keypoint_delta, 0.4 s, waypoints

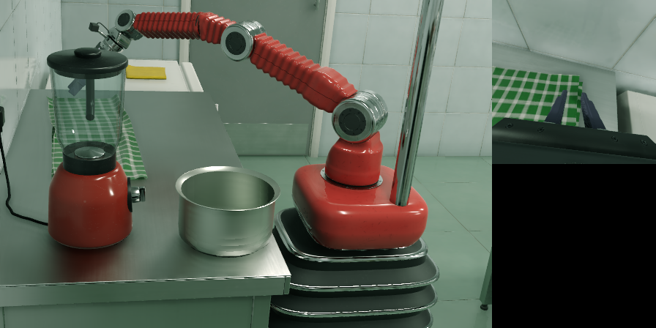R -503 651 2111, -63 75 -17, -28 -1 96, 35. Camera 693, 3 38 92, 100 -7 0

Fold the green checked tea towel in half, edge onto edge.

R540477509561541521562540521
